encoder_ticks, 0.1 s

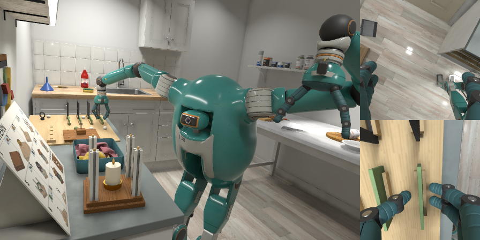R joints 110 133 -142 55 -52 66 -45, 36 -809 45, 1 0 -100, -91 42 0, 27, tips 0 -22 146, 12 22 147, -12 22 147. L joints 117 125 -67 116 -66 100 -67, 325 453 338, 30 0 -95, 0 -100 0, 126, tips 0 75 145, 12 -74 147, -12 -74 147. Torso joints 453. Base. Camera 967 548 451, -78 -59 -23, -62 78 10
3304,3558,427,2674,1453,2805,1540,27,0,-22,146,12,22,147,-12,22,147,3376,3465,1283,3373,1293,3186,1286,126,0,75,145,12,-74,147,-12,-74,147,453,0,0,2048

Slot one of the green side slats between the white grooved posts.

3314,3556,412,2673,1456,2798,1539,15,0,-12,143,12,14,145,-12,14,145,3376,3465,1283,3373,1293,3186,1286,126,0,75,145,12,-74,147,-12,-74,147,453,0,0,2048
